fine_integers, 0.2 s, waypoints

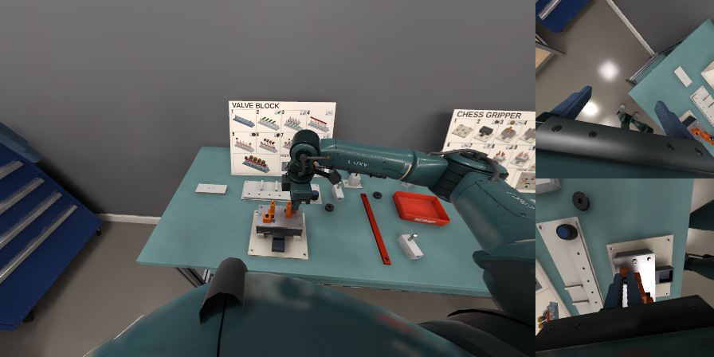R 417 -152 959, 0 0 -100, -99 17 0, 8. L 403 400 1209, 24 8 -97, 34 -94 0, 110. Base. Head -10 45. Camera 109 -14 1397, 70 -12 -71, -17 -98 0
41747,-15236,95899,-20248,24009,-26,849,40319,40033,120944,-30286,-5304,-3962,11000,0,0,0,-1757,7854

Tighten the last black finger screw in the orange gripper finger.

41847,-15255,95900,-22929,21461,-24,2349,40331,40006,120954,-30285,-5306,-3962,11000,-2,0,0,-1749,7852
